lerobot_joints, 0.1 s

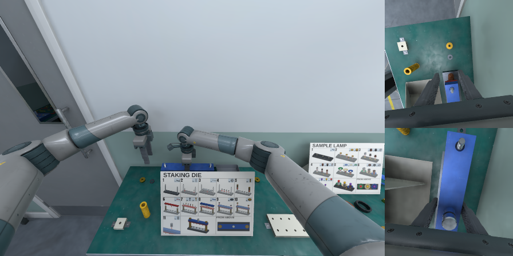R joints 74 8 -85 74 -106 88 -23, 655 23 919, 0 0 -100, 100 -2 0, 62. L joints 78 38 -76 92 80 -97 -37, 658 231 1028, 0 0 -100, 100 0 0, 51. Torso joints 807. Base. Camera 147 1 1552, 84 -1 -55, -1 -100 0
{"right_j1.pos": 73.6, "right_j2.pos": 8.5, "right_j3.pos": -85.4, "right_j4.pos": 74.4, "right_j5.pos": -106.4, "right_j6.pos": 87.6, "right_j7.pos": -23.4, "right_grip.pos": 49, "left_j1.pos": 78.0, "left_j2.pos": 37.7, "left_j3.pos": -76.0, "left_j4.pos": 92.1, "left_j5.pos": 80.3, "left_j6.pos": -96.5, "left_j7.pos": -37.4, "left_grip.pos": 40, "t1.pos": 807.2, "forward.pos": 0.0, "left.pos": 0.0, "turn_left.pos": 0.0}

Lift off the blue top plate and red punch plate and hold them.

{"right_j1.pos": 73.6, "right_j2.pos": 8.4, "right_j3.pos": -85.4, "right_j4.pos": 74.2, "right_j5.pos": -106.4, "right_j6.pos": 87.7, "right_j7.pos": -23.5, "right_grip.pos": 17, "left_j1.pos": 78.0, "left_j2.pos": 37.7, "left_j3.pos": -76.0, "left_j4.pos": 92.1, "left_j5.pos": 80.3, "left_j6.pos": -96.5, "left_j7.pos": -37.4, "left_grip.pos": 40, "t1.pos": 807.2, "forward.pos": -0.1, "left.pos": 0.0, "turn_left.pos": 0.0}
